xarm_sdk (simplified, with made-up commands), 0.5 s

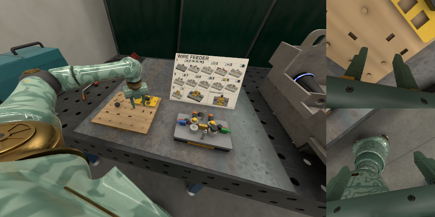R 335 -195 333, 0 0 -100, 0 -100 0, 110. L 432 410 94, 0 0 -100, 81 -59 0, 45. Base. Head 35 44. Camera 145 47 497, 59 41 -70, 57 -82 0
right.set_servo_cartesian([334.6, -194.8, 332.6, -179.9, 0.1, 0.0])
right.set_gripper_position(850)
left.set_servo_cartesian([432.1, 410.3, 94.2, -180.0, -0.1, 53.8])
left.set_gripper_position(346)
base.move(0.0, 0.0, 0.0)
head.move(35.0, 44.1)

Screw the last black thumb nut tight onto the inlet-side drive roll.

right.set_servo_cartesian([334.5, -194.7, 332.7, -180.0, 0.0, 0.0])
left.set_servo_cartesian([406.2, 532.6, 78.1, -180.0, -0.5, 96.8])
